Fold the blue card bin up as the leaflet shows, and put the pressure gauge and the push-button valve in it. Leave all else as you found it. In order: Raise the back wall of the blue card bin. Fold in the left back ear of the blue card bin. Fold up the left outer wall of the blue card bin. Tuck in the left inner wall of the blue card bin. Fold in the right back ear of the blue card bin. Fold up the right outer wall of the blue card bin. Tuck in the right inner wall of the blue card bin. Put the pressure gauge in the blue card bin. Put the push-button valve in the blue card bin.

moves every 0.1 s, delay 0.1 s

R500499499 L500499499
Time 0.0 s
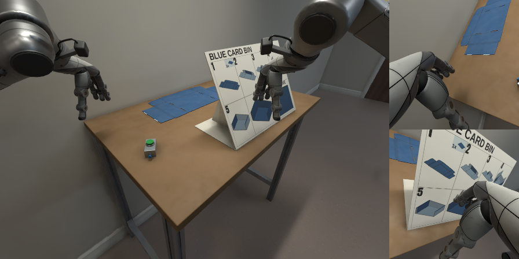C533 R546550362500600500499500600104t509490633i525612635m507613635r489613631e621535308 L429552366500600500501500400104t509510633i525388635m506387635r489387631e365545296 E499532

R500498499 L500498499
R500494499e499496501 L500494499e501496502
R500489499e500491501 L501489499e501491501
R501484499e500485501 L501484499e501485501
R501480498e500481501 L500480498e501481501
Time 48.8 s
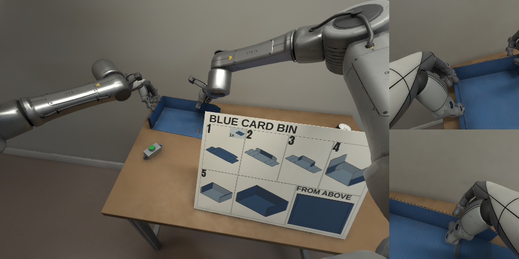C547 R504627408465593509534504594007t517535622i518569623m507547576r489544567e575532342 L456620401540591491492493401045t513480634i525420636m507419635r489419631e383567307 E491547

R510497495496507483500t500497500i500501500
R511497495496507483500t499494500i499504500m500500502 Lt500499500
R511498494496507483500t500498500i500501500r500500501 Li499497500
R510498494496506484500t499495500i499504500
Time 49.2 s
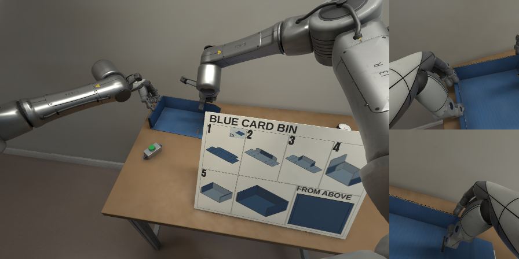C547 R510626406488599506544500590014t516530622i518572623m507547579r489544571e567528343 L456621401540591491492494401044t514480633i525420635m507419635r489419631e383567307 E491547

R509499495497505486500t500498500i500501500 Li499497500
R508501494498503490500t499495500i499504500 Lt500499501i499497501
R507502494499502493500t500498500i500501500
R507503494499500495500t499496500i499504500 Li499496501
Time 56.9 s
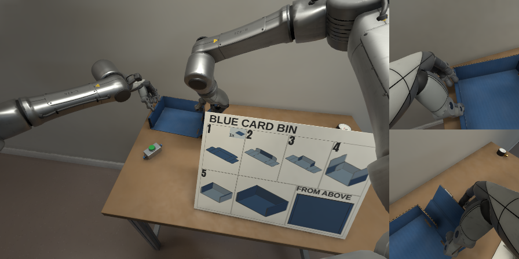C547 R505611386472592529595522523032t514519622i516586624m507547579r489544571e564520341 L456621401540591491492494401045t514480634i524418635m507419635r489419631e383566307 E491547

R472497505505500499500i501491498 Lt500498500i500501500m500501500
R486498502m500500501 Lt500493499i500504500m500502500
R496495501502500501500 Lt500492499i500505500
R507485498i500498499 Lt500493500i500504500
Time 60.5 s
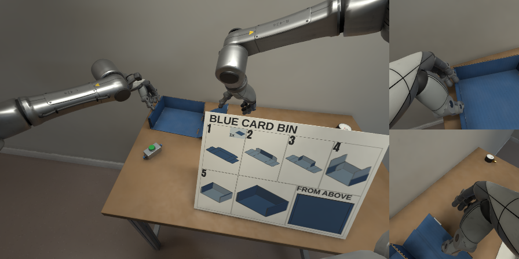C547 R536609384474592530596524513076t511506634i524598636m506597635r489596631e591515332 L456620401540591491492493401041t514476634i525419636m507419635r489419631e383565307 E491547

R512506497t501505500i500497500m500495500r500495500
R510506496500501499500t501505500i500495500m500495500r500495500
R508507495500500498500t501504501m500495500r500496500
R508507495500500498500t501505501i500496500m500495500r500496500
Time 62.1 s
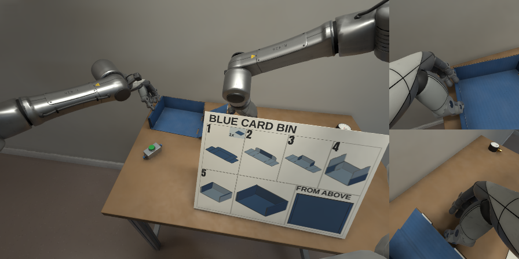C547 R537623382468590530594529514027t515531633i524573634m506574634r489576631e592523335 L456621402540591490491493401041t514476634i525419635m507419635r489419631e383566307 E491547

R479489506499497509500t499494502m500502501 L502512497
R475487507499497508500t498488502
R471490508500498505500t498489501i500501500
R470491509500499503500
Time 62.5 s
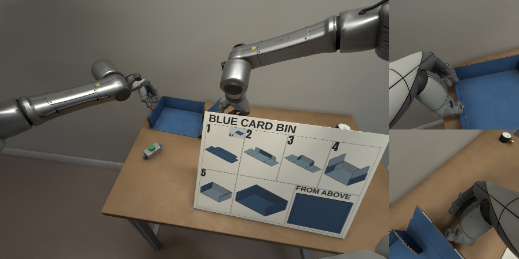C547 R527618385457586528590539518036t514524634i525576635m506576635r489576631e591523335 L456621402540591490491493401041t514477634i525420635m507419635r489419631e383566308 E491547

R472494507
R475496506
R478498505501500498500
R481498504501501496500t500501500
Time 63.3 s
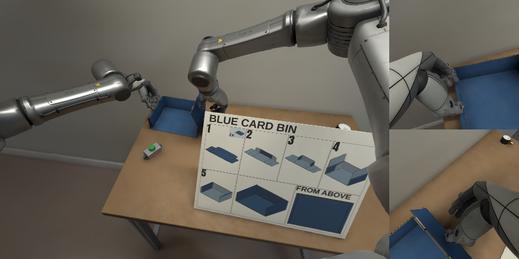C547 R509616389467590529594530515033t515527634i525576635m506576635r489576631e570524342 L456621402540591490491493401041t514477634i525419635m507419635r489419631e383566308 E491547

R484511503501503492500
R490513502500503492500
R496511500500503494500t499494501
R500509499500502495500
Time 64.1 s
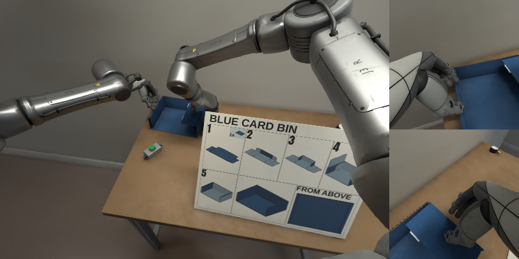C547 R506621390482593532598516509037t514523634i525576635m506576635r489576631e556528344 L456621402540591490491493401041t514477634i525419635m507419635r489419631e383566307 E491547

R501502499t500499501
R501502499
Rt500501500
hold
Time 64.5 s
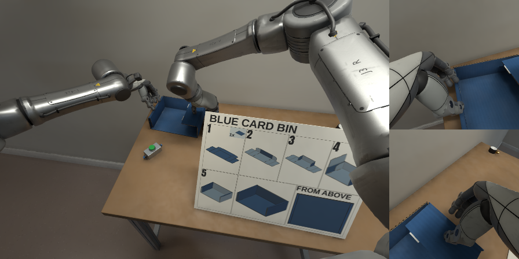C547 R506621390482593532598516509037t514523635i525576635m506576635r489576631e556528344 L456621402540591490491493401041t514477634i525419635m507419635r489419631e383566307 E491547

R501504499500500499500
R501508499500500498500t500501500
R501510499500500497500
R500511500500501497500t500502499
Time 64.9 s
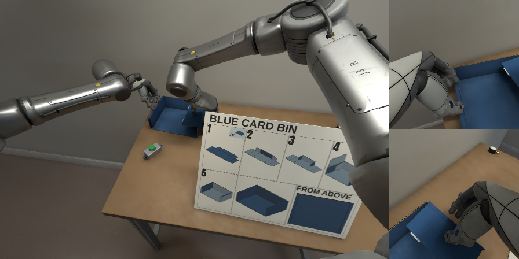C547 R506623390484593532599514509036t514524635i525576635m506576635r489576631e555529344 L456621402540591490491493401041t514476634i525419635m507419635r489419631e383566308 E491547

R500509500
hold
Rt500501500
hold
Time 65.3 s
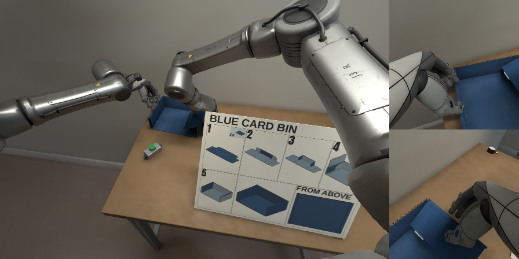C547 R505624390485593532599513508035t514525634i525576635m506576635r489576631e553530344 L456621402540591490491493401041t514476634i525419635m507419635r489419631e383566308 E491547

hold
R498506501500500497500
R494511501499501496500t500499500i500499500m500498500r500498500
R492514499497502495500i500496500m500495500r500495500
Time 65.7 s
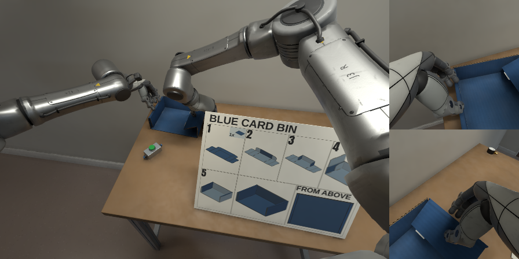C547 R504626390488594532599510508035t514525634i525575635m506576635r489576631e550532344 L456621402540591490491493401041t514476634i525419635m507419635r489419631e383566308 E491547

R494516496495502494500
R497516496496502493500i499500500m500495500r499495500
R499516498498502493500i499500500m500495500r499495500
R500513500500502493500t500506499i499495499m500498499
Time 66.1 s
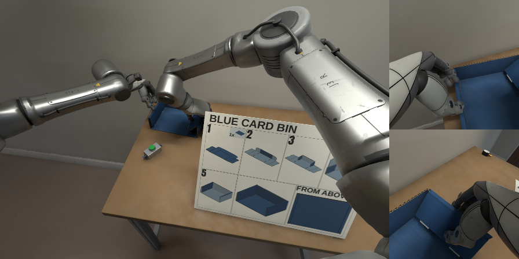C547 R502631389497596528600502504034t514523634i525576636m506571636r488569631e543538344 L456621402540591490491493401041t514476634i525419635m507419635r489419631e383566308 E491547

R501510500501502493500t502523494i499485496m500495497
R501506500501501494500t504537487i498477493m500490496
R501504499500501495500t504537485i498475491m500488495
R501502499t502530488i497474491m500487496
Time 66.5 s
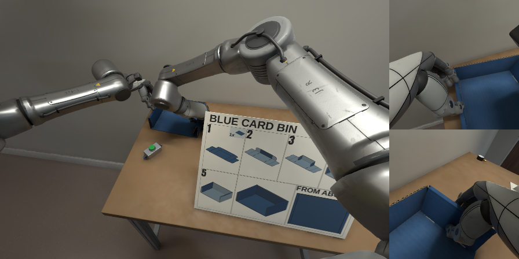C547 R503633388506596528600493502017t517537631i525572635m506568634r488567631e537541344 L456621402540591490491493401041t514476634i525419635m507419635r489419631e383566308 E491547

R503502500t501528488i497473490m499486495r500497500
R503501500t501527488i497472490m499485495r500496500
R502501499500499502500t500526488i498473490m499486495r500495500
R501500499500498507500t499522490r500496500
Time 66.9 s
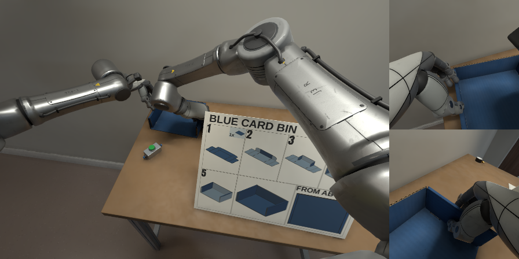C547 R504633388507596528600493501004t518544630i524566634m506562633r488563631e538540344 L456621402540591490491493401041t514477634i525420635m507419635r489419631e383566307 E491547

R502500499499496511500t499522489m500488495
R503501499499495513500t499523489e526492503 L502512497
R503501499499495514500t499524489
R503500499499495515500t499525488
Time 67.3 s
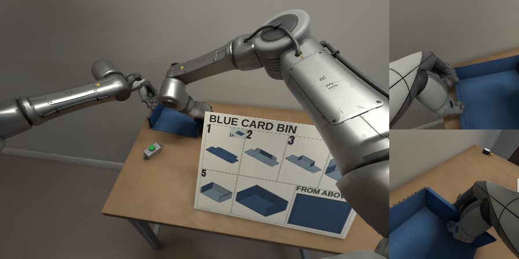C547 R505633388490595528599509506005t517542631i525565634m507561634r488561631e548537345 L456621402540591490491493401041t514477634i525420635m507419635r489419631e383566307 E491547

R503500499499495515500t499526487m499490495
R502500499499495513500t499527487i497479491
R502500499499496511500t498528486
R501500499499496510500t498528485
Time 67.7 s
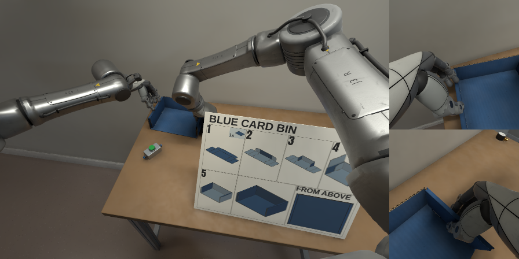C547 R505633388473592527596525511006t517540632i525564634m506561633r488561631e560535344 L456621402540591490491493401041t514477634i525420635m507419635r489419631e383566307 E491547

R501499499499496509500t498529485
Rt498530485
Rt498531485i497480492
Rt498531485
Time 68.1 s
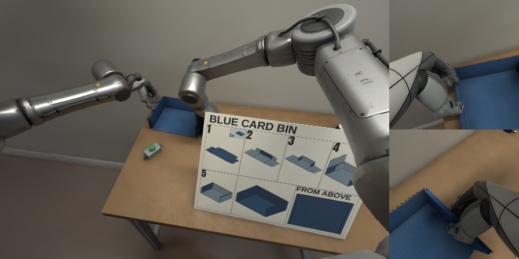C547 R506633388468591526595530512008t517539632i524564634m506561633r488561631e563535344 L456621402540591490491493401041t514477634i525420635m507419635r489419631e383566307 E491547

Rt497530485
R500500498500498503500t497530485
R499502498500500498500t497530485
R498504498500501493500t496530485
R497507498500503489500t496530485
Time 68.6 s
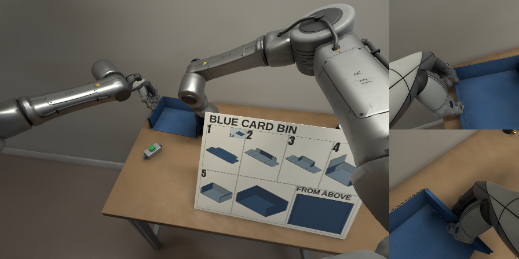C547 R505633388472592527596526511006t517539632i522563634m505560633r488561631e559535344 L456621402540591490491493401041t514477634i525420635m507419635r489419631e383566307 E491547

R497509498500503487500t496530485m500492496
R497511498500503486500t495529486
R498512498499503487500t503531484m500493497
R499510498499502492500t503530485
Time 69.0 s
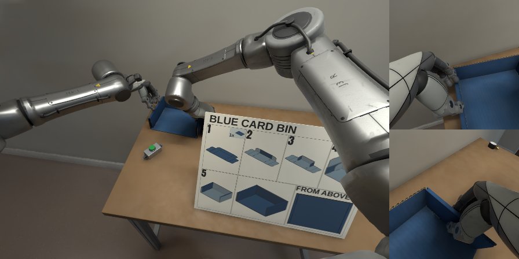C547 R505634389492595529600507506004t517541631i523563634m506559632r488561631e546538345 L456621402540591490491493401040t514476634i525419636m507419635r489419631e384566308 E491547

R501508498t502522490i500486494m500495498
R502505498t500507498i500494498m500498499
R503503499499499502500t500499501i499499500m500500499
R502502499t500499500i499500500m500500499r500501500
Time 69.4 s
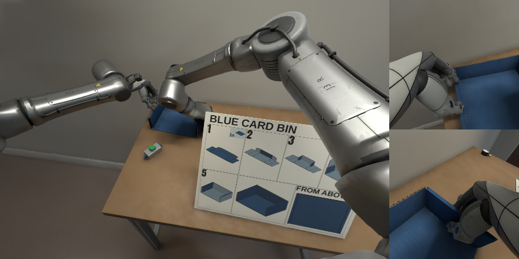C547 R505634388496596528600503504006t517540631i523565634m506560633r488561631e545538345 L456621402540591490491493401041t514476634i525419635m507419635r489419631e384566308 E491547

R502501499i500499500
R501499499500500499500i500499499
R501497499t500499500i500501500m500502501r500503500
R501498499500500499500t499494500i500507500m500508501r500507500
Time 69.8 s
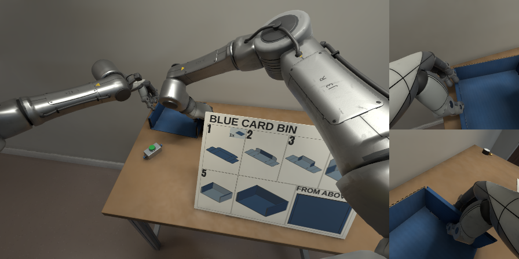C547 R505634388496596528600503505008t517539631i523565634m506561632r488562631e545538344 L456621402540591490491493401041t514477634i525420635m507419635r489419631e383566307 E491547

Rt498489502i501511501m500512502r500511500
R501500500t498488502i501508501m500510502r500511500
Rt499494502i502503501m501506502
hold
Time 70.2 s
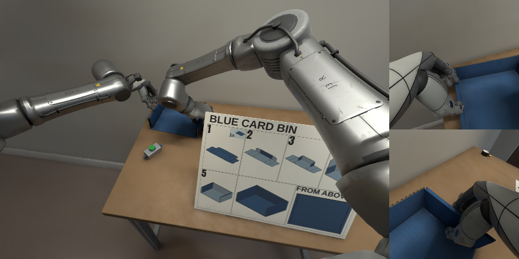C547 R505633388497596528600502505031t515527633i524575635m506572635r488574631e545538344 L456621402540591490491493401041t514476634i525419635m507419635r489419631e383566307 E491547

Rm500502500
R501500501m500501500
R501501501
hold
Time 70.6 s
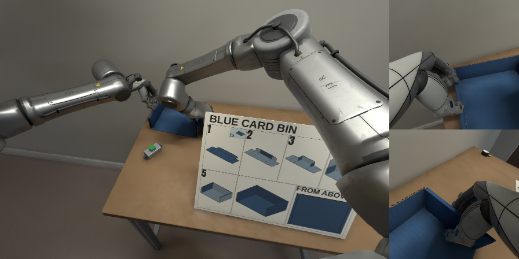C547 R505633388497596528600502505032t515527634i525575636m506575635r488576631e545538344 L456621402540591490491493401041t514476634i525419635m507419635r489419631e383566307 E491547

hold
R501500500
hold
R501493500499497500500t500499500i500501500m500501500
R501481500498492501500
R502470500497487502500t500498500i500502500m500502500r501502500
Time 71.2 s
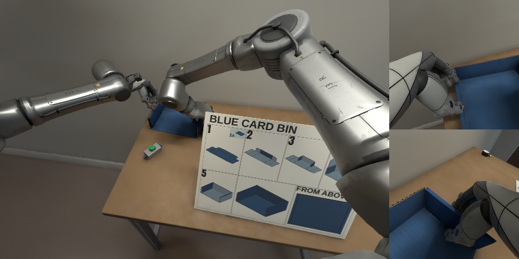C547 R505632388496596527600502508033t515526634i525575636m506575635r488576631e547535344 L456621402540591490491493401041t514477634i525420635m507419635r489419631e383566307 E491547

R502466500496484502500
R502472500497483502500t500498500i500502500m500502500r500502500
R501483501499482501500
R501493501501482501500t500498500r500501500
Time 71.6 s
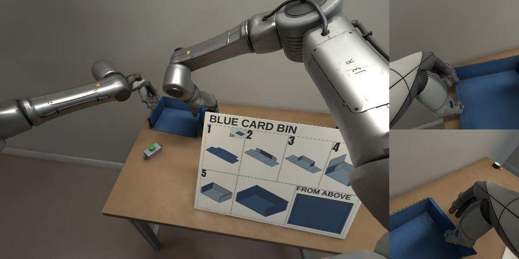C547 R506620388488597521595506530037t514524634i525577636m507577635r489578631e555524343 L456621402540591490491493401041t514476634i525419635m507419635r489419631e383566307 E491547

R501498501501482502500i500501500m500501500
R502499500501482502500i500501500m500501500r500501500
R502498500501482502500r500501500e515493497
R502498501502482502500t500499500i500501500m500501500r500501500
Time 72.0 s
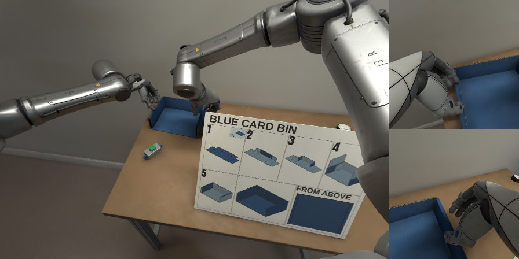C547 R506618388479596518582507556040t514523634i525579636m507579635r489579631e562521342 L456621402540591490491493401041t514477634i525420635m507419635r489419631e383566307 E491547

R501499501502482502500r500501500
R502500501502482502500t500498500i500501500m500501500r500501500
R502499501502482502500i500501500m500501500r500501500
R502499501502482502500i500502500m500502500r500502500
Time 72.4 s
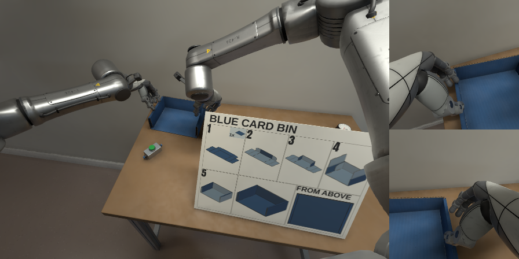C547 R506618388473595515567507574042t514522634i525580636m507580635r489580631e570518340 L456621402540591490491493401041t514477634i525420635m507419635r489419631e383566307 E491547

R502499501501482502500t500499500i500501500m500501500r500501500
R502499501501483501500i500501500m500501500r500501500
R501499501501485501500t500499500
R500502501501490501500
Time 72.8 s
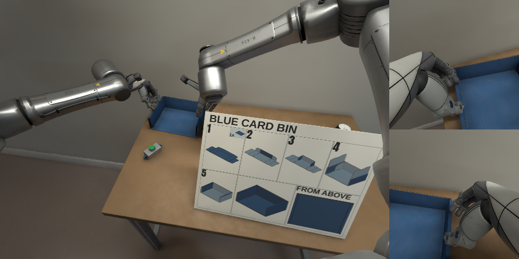C547 R506617388469595510547506588044t514521634i525581636m507581635r489581631e577518338 L456621402540591490491493401041t514477634i525420635m507419635r489419631e383566307 E491547

R500507501501495501500
R500510500
R500510500e495506503
R500508500
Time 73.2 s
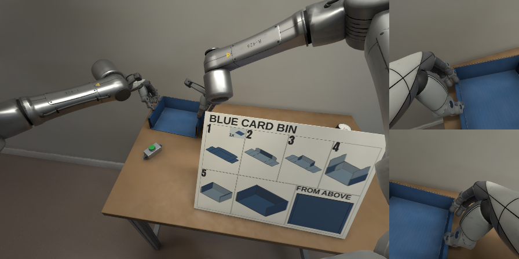C547 R506620389467594509540506591045t514520634i525581636m507581635r489582631e577520339 L456621402540591490491493401041t514477634i525420635m507419635r489419631e383566307 E491547

R501507499
R501509499 L502513497500500503500
R501512500498500499500 L504516497501501508500
R500514500497500495500 L505518497502501511500
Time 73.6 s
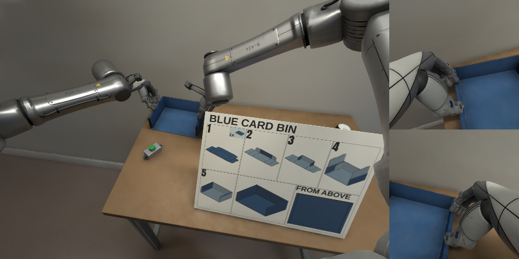C547 R506621389467594510540505591045t514521634i525581635m507581635r489582631e577520340 L456621402538592491491494401040t514476634i526419635m507419635r489419631e384566309 E491547

R499514500497500491500i499501500 L505518497503500513500
R497513501496500487500 L505519498503500514500
R497513502495500485500 L505518498503500515500
R497511501496500487500t500498501 L504517498502500512500
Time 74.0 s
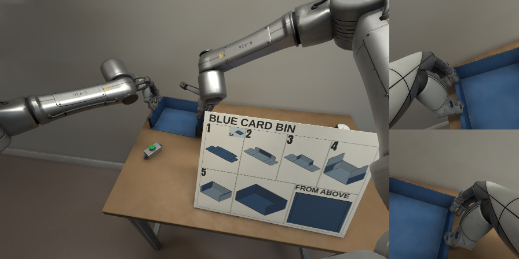C547 R505621390481598505541503591045t514521633i525581635m507581635r489582631e569519342 L457621403517598497492498400041t514476634i525419635m507419635r489419631e387564312 E491547

R500508500497501492500 L503514498
R501505500i499500501 L501511498499500502500
R501502500t500499501 L501508498
R501496499500500500500t499497501i498504501m500502500r500502500 L501502497i500499500r500499500
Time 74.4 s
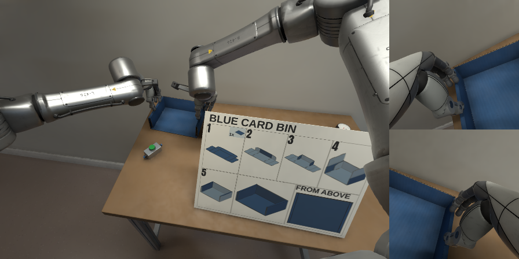C547 R505620390488599503541502591045t514520634i525580635m507581635r489582631e565518341 L457621402512599497492498400041t514477634i525420635m507419635r489419631e389563312 E491547

R501489498t499497501 L501494497t499503500i500498500m500499500e499494500
R501480498t500497500i500505500m500503500r500503500 L501485497t499505500i500497500m500498500r500498500e499488501
R501475497m500503500r500503500 L501475497t499506500i500495500m500495500r500496500
R501478497t500499499 L500477497
